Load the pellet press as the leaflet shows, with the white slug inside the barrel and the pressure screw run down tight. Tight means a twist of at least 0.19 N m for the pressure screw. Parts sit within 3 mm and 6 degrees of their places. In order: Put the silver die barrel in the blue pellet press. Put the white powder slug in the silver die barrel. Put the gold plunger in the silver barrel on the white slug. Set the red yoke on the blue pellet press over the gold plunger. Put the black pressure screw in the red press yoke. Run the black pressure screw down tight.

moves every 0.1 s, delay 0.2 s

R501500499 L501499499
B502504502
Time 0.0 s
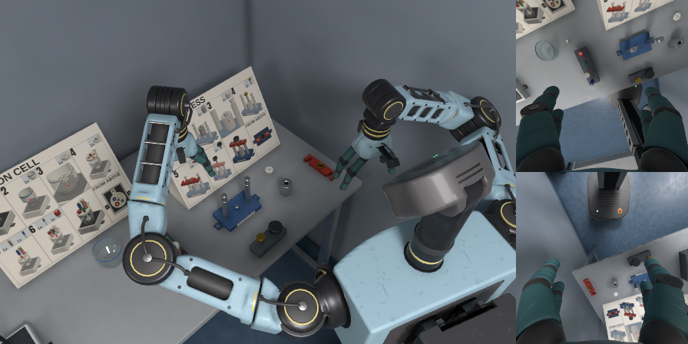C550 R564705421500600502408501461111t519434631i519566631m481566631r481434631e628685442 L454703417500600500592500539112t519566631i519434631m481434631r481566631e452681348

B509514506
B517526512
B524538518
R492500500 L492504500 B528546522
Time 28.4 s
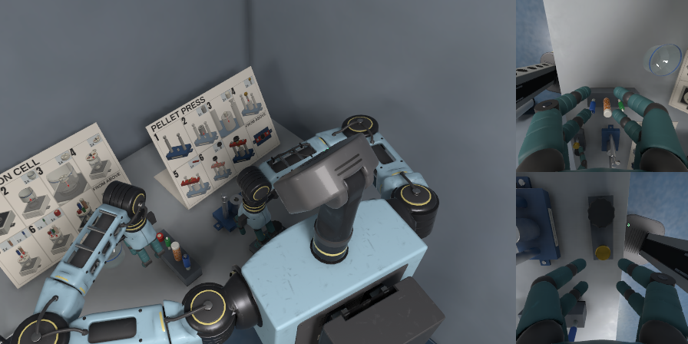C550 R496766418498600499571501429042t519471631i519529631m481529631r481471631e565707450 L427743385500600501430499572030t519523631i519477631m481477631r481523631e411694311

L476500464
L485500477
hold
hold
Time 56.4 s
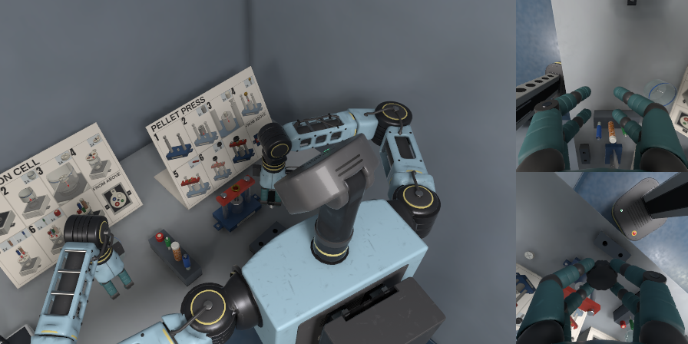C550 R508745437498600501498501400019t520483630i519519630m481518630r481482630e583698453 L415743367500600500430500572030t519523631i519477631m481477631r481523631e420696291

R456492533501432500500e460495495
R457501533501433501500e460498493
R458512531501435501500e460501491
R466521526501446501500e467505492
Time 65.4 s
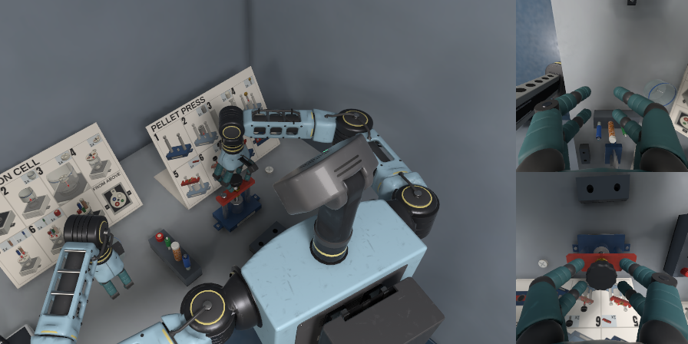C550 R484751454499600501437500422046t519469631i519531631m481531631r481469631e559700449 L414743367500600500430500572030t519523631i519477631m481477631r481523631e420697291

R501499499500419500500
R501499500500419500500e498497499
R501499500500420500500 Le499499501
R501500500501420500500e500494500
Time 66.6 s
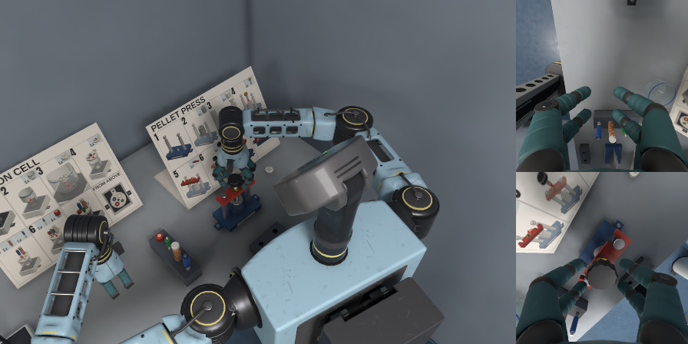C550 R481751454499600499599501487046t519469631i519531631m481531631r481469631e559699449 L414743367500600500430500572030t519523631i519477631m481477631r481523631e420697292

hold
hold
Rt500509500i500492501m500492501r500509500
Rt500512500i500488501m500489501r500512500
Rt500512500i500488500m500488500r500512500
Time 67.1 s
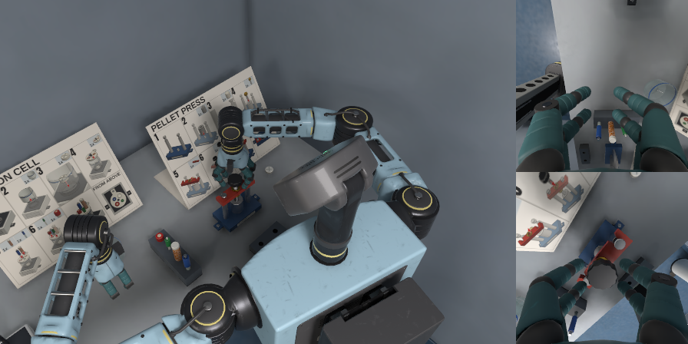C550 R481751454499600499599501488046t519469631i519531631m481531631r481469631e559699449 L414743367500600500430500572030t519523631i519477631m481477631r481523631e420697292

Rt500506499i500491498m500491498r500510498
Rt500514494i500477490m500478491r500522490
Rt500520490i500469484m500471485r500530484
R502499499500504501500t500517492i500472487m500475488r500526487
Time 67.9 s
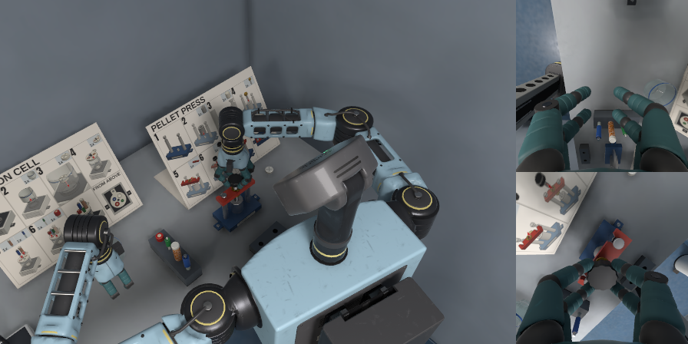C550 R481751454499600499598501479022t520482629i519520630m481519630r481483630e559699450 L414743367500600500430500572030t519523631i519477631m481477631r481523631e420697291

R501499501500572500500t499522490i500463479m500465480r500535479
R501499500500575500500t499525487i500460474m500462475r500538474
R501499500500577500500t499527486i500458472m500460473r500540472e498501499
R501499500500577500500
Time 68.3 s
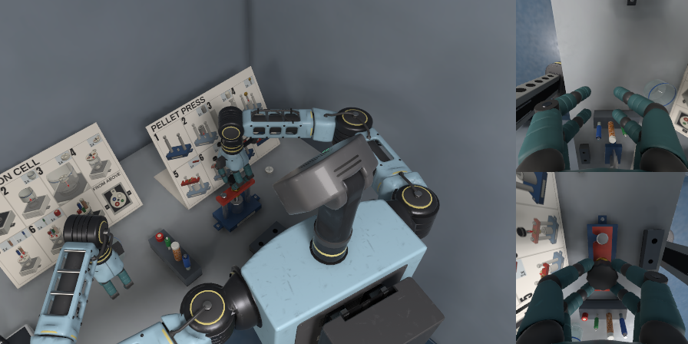C550 R482751455498600500564501423021t520482629i519520630m481518630r481483630e559699449 L414743367500600500430500572030t519523631i519477631m481477631r481523631e420697291

R501499500500577500500
R501499500500577500500e499501499
R502499500500577500500 Le499500501
R502499499500578500500e500498500
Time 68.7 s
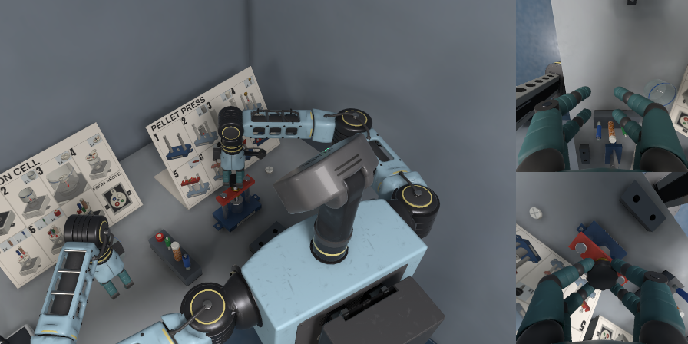C550 R483751455499600501487501401021t520482629i519520630m481518630r481483630e559700449 L414743367500600500430500572030t519523631i519477631m481477631r481523631e420696291

R502499499500578500500
R502498499500578500500
R502499499500577500500
R501499499500577501500
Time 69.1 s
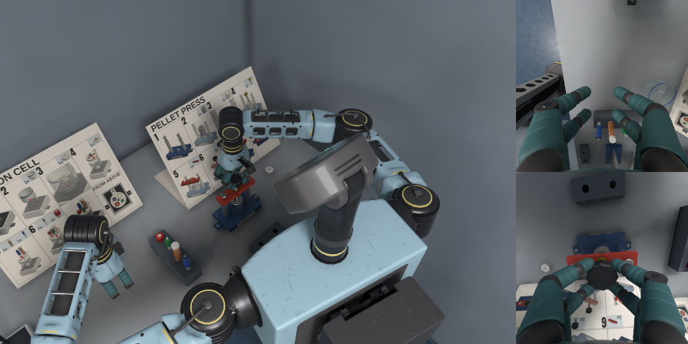C550 R484751454500600502417501444021t520482629i519520630m481518630r481483630e559700449 L414743367500600500430500572030t519523631i519477631m481477631r481523631e420696291

R501499499500577501500e500501500
R501498499500577501500t498526486m501461474
R500498499500577500500
R500498500500578500500
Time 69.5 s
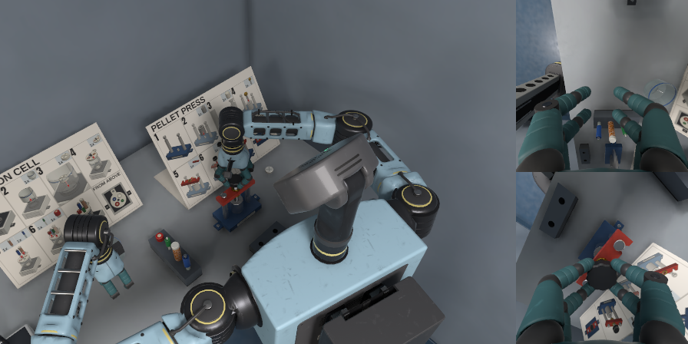C550 R483751453501600501403501523020t520482629i519519630m481518630r481483630e559702449 L415743367500600500430500572030t519523631i519477631m481477631r481523631e420696291

R501498500500578501500
R501498500500578501500e501502500
R501498500500577501500
R501498500500577501500
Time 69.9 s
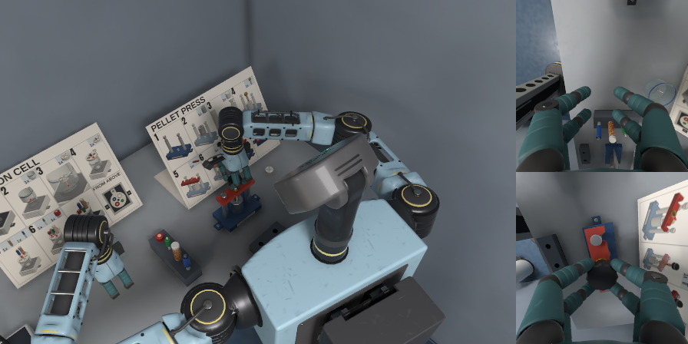C550 R482752452502600500452501588020t520482629i519519630m481518630r481483630e558702449 L415743367500600500430500572030t519523631i519477631m481477631r481523631e420696291

R501498500500577501500
R501498500500578501500e499502500
R500499500500578501500
R500499500500575500500
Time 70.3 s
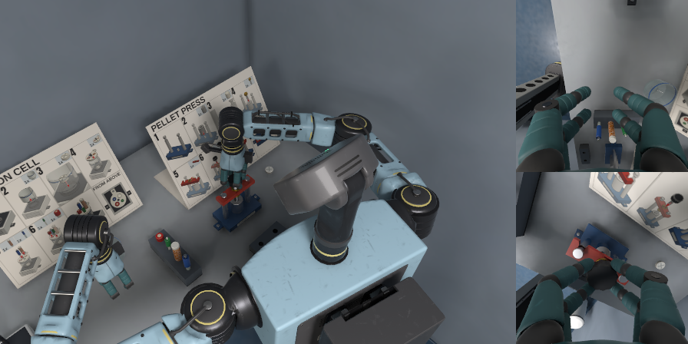C550 R481752453501600498533501595020t520482629i519519630m481518630r481483630e559704449 L414743367500600500430500572030t519523631i519477631m481477631r481523631e420697291

R500499500500566500500
R501499500501553500500i501458472m501461474r501540473
R501499500501534501500i501458471m501461473r501540472
R501499500501518501500i501458471m501461473r501540472
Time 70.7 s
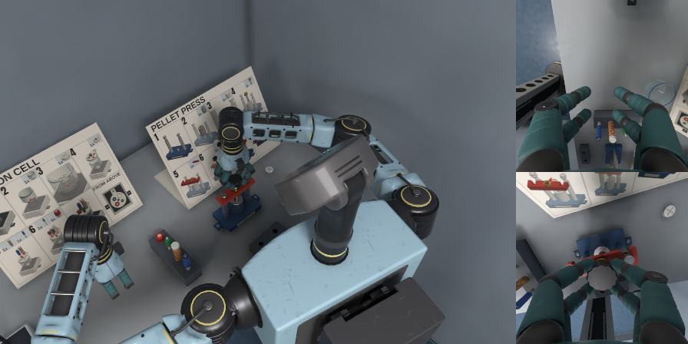C550 R481752454500600498590501544020t520482629i519519630m481518630r481483630e558705449 L415743367500600500430500572030t519523631i519477631m481477631r481523631e420697292

Ri501458471m501461473r501540472
Ri501458472m501461474r501540472
Ri501458472m501461474r501540472
Ri501458472m501461474r501540472
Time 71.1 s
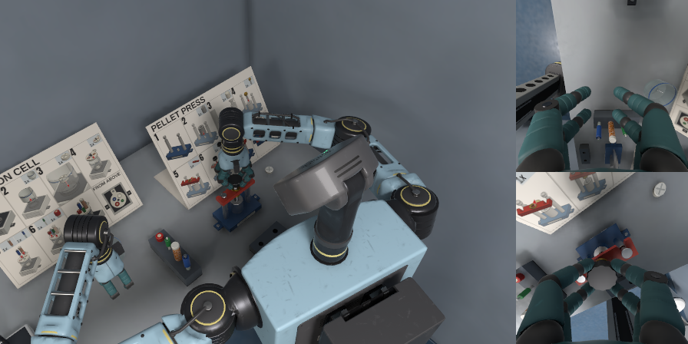C550 R481752454499600498597501523020t520482629i519519630m481518630r481483630e558706449 L415743367500600500430500572030t519523631i519477631m481477631r481523631e420697292

Rt499518492i501470484m501472485r501529484
R501498500500498500500t500504499i500492498m500493498r500507498
R502498499500496500500t500498500i500502500m500502500r500498500
R502498499500490500500t500497500i500503500m500503500r500497500
R502498499500481501500t499493500i500506500m500507500r500492500
R502498500500468501500t499489501i500509500m500511500r500488500e502494501
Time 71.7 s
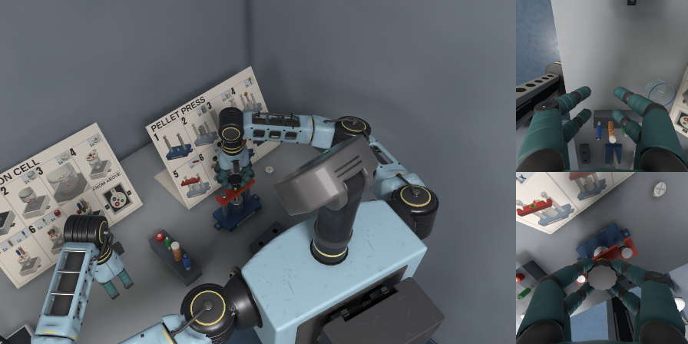C550 R481752454500600498597501524024t520481630i519521631m481519630r481481630e558706449 L414743367500600500430500572030t519523631i519477631m481477631r481523631e420697292

R502499500500455501500t499488501i500509500m500512500r500489500
R502500500501441500500t499494501i500505500m500507500r500494500
R502500500501430500500m500502501r500498501
R501499500501424500500
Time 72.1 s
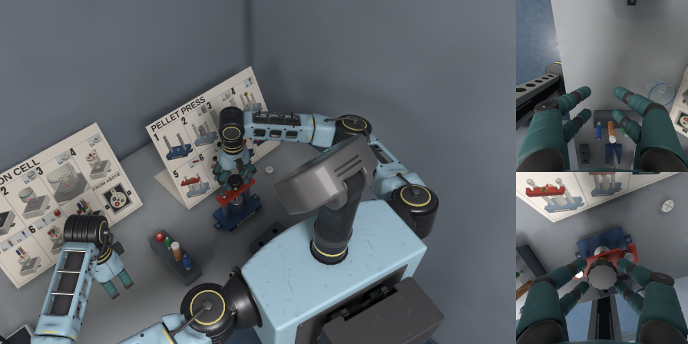C550 R481751453500600498586501551042t519470630i519529631m481529630r481471630e559705449 L414743367500600500430500572030t519523631i519477631m481477631r481523631e420696291

R501499499500421500500
R501499499500420500500e499496500
R501500499500419500500
R501500499500419500500
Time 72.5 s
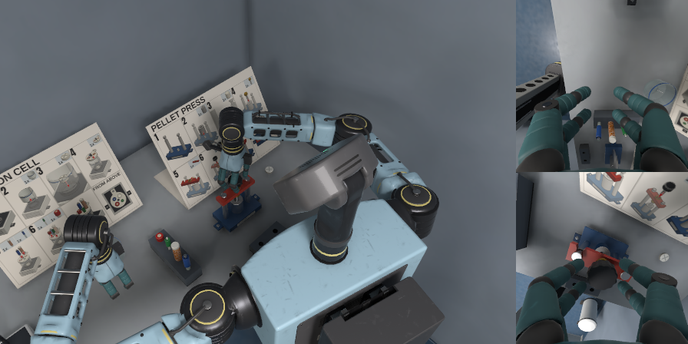C550 R481751452501600499526501597046t519469631i519531631m481531631r481469631e559704449 L414743367500600500430500572030t519523631i519477631m481477631r481523631e420696291

R502500499500419500500e498496500
R502500499500419500500
R502500500500419500500
R502500500500419500500e500496500
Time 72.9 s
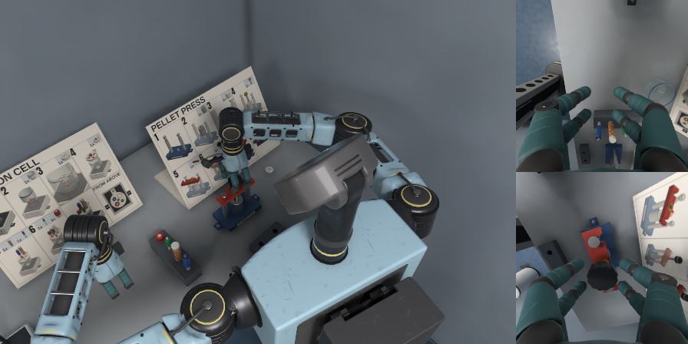C550 R482752452501600500443501582046t519469631i519531631m481531631r481469631e559703449 L414743367500600500430500572030t519523631i519477631m481477631r481523631e420696291

R502499500500419500500
R502499500500419500500
R502499499500420500500
R501499499501420500500e499497500
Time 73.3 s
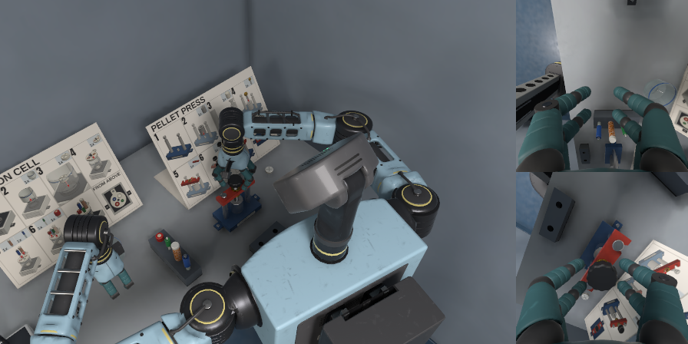C550 R484752453501600501400500509046t519469631i519531631m481531631r481469631e559702449 L414743367500600500430500572030t519523631i519477631m481477631r481523631e420696291

R501499499501420500500
R501499500501419500500
R501500500500419500500e500495500
R501500500500419500500
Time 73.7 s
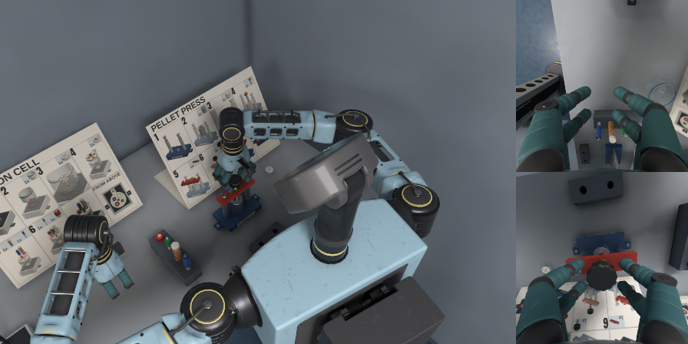C550 R484752454499600502429501430046t519469631i519531631m481531631r481469631e559701449 L414743367500600500430500572030t519523631i519477631m481477631r481523631e420696291

R502500500500419500500
R502499499500419500500
R502499499500419500500
R502499499500420500500e500496500
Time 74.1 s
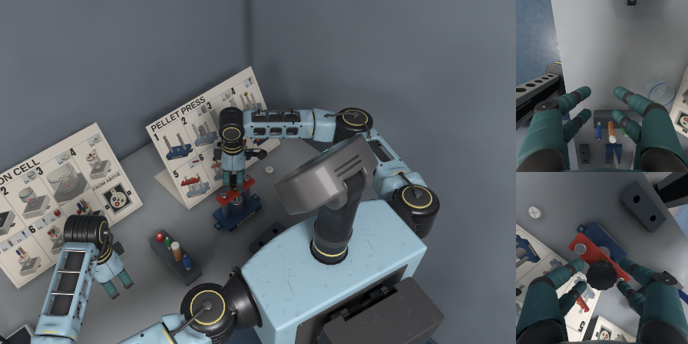C550 R483752455498600500509501400046t519469631i519531631m481531631r481469631e559700449 L414743367500600500430500572030t519523631i519477631m481477631r481523631e420697291

R502499499501423501500 Le499499501
R502499500501432501500
R502499500501445501500
R502500500500465500500
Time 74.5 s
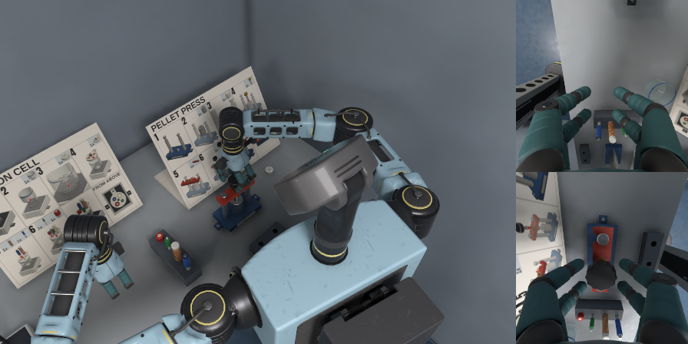C550 R482752455499600499581501442046t519469631i519531631m481531631r481469631e559699450 L414743367500600500430500572030t519523631i519477631m481477631r481523631e420697292

hold
hold
hold
hold
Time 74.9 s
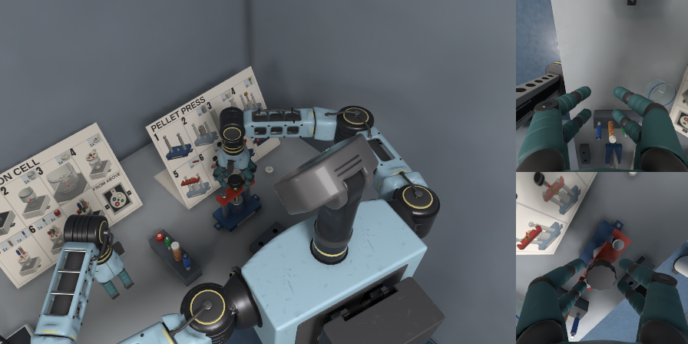C550 R481752454499600499599501486046t519469631i519531631m481531631r481469631e559698450 L414743367500600500430500572030t519523631i519477631m481477631r481523631e420696291

hold
Rt500508501i500492501m500492500r500509500
Rt500511501i500489501m500488500r500512500
Rt500512500i500488500m500488500r500512500
Rt500506498i500491498m500490498r500510498
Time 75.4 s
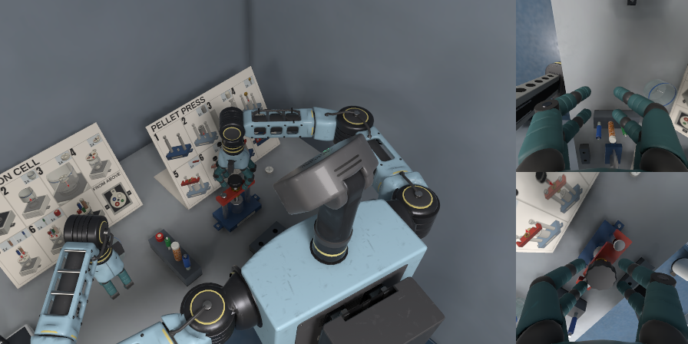C550 R481752454499600498599501488039t519472631i519528631m481528631r481472631e559698450 L414743367500600500430500572030t519523631i519477631m481477631r481523631e420696291

Rt500514494i500478491m500478491r500523490
Rt500522489i500466482m500465481r500535480
R501499500500504500500t500523489i500465480m500465479r500536478
R501498500500516500500t499523489i500464478m500463477r500538477
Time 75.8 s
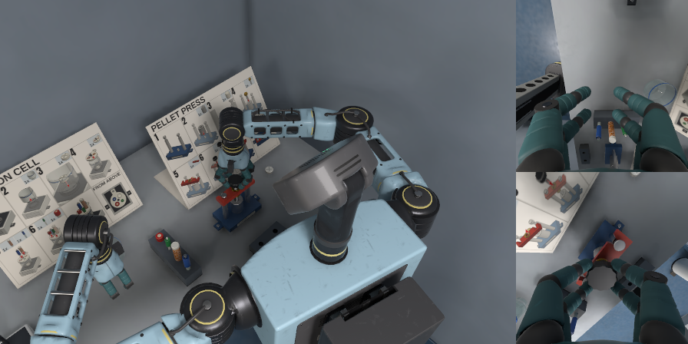C550 R481752454499600498599501487022t519481630i519519630m481519630r481480631e559699450 L414743367500600500430500572030t519523631i519477631m481477631r481523631e420696291

R500498500500532500500i500463477r500538476
R500498500501550500500m500463477
R500498500501564500500
R500498500500572500500t499525487i500461474m500460473r500541472
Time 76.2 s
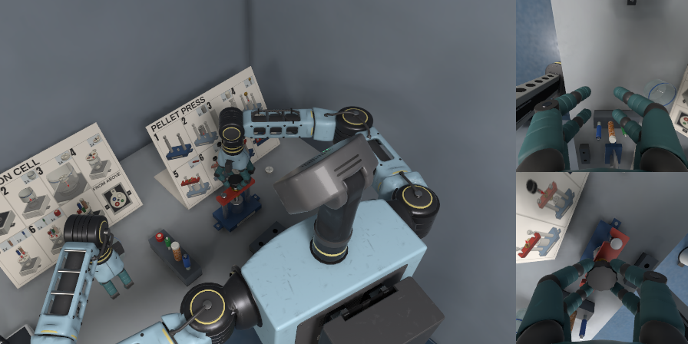C550 R481752455499600498595500468020t520482629i519518630m481518630r481481630e559699449 L414743367500600500430500572030t519523631i519477631m481477631r481523631e420696291

R500498500500576501500i500460473m500459472r500542471e498499500
R500499501500577501500 Le499499501
R500499501500578500500
R500499500500578500500
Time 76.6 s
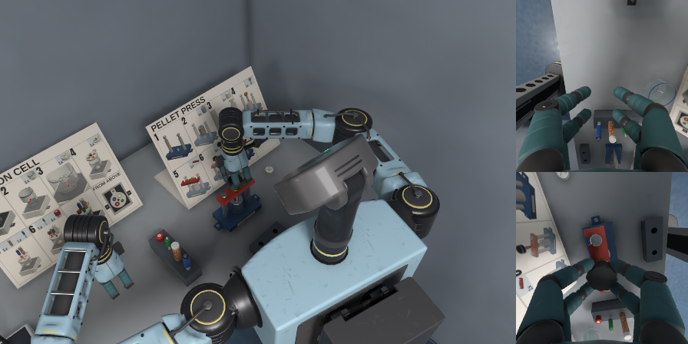C550 R482752455498600500547500412019t520483629i519518630m481518630r481482630e559700449 L415743367500600500430500572030t519523631i519477631m481477631r481523631e420697291

R500499500500578500500
R500499500501577500500
R501499500500577500500
R501498500500577500500
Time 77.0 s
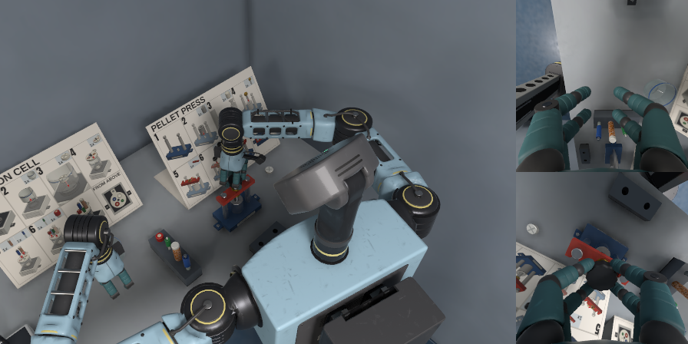C550 R483752455499600501466500406019t520482629i519518630m481518630r481482630e559699449 L415743367500600500430500572030t519523631i519477631m481477631r481523631e420696291

R501498500500578500500
R502498500500578500500
R502498500500578500500e501500500
R501498500501577501500
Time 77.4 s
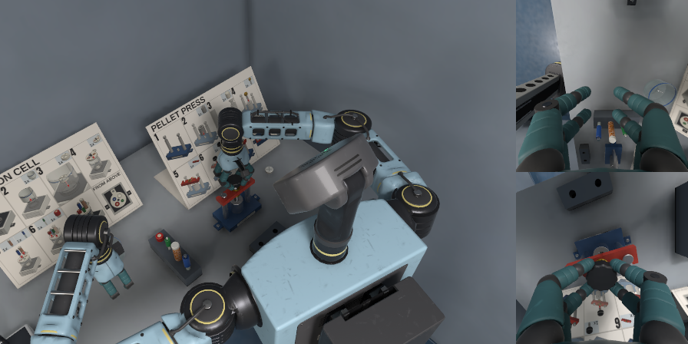C550 R483752454500600501407501462019t520483629i519518630m481518630r481482630e558701449 L414743367500600500430500572030t519523631i519477631m481477631r481523631e420696291

R501498500501577501500
R501498500500577501500
R501499500500578501500
R501499500500578501500e498504499
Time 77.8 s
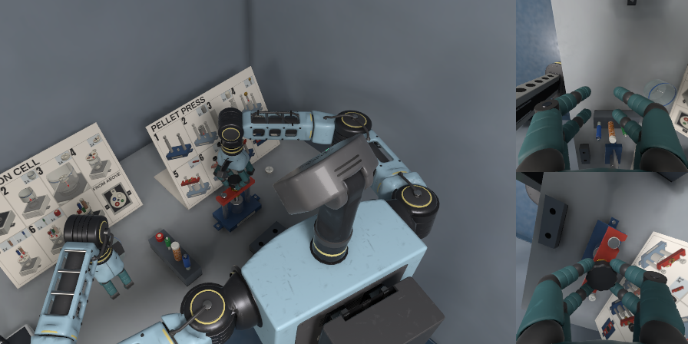C550 R483752453501600501410501543019t520483629i519518630m481518630r481482630e559702449 L415743367500600500430500572030t519523631i519477631m481477631r481523631e420696291

R501499499500577500500
R501498499500577501500
R500498499500577501500e500501500
R500498499500578501500t498524489i501460473m501460472r501542471
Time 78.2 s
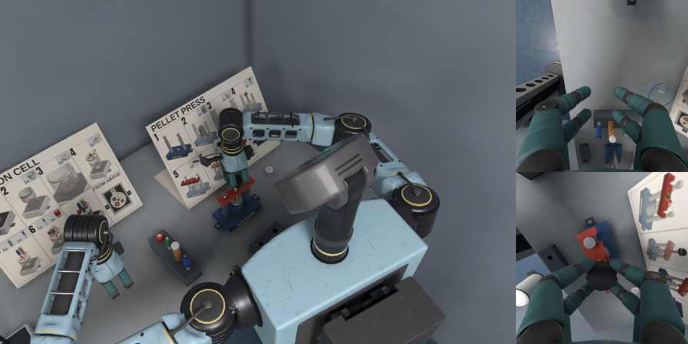C550 R482753452502600500471501596019t520482629i519518630m481518630r481482630e558703449 L415743367500600500430500572030t519523631i519477631m481477631r481523631e420696291

R500498499500578501500
R500498499500577501500t498524488i501460472m501459471r501542470
R500498499500574501500i501460473m501460472r501541471
R500498499500566501500e498503499
